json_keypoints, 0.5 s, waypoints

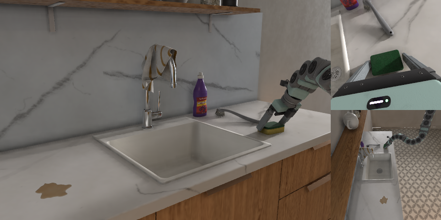R 594 -107 204, 56 -11 -82, -19 -98 0, 110. Base. Camera -115 950 569, 79 -57 -24, -58 -81 -1
{"arm": {"points": [526.7, -94.5, 301.9, 606.5, -43.8, 203.7, 582.2, -171.0, 203.6]}, "base": [0.0, 0.0, 0.000]}

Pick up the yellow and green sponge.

{"arm": {"points": [525.3, -94.5, 298.0, 602.1, -60.7, 200.1, 584.9, -153.7, 200.1]}, "base": [0.3, 0.3, 0.000]}
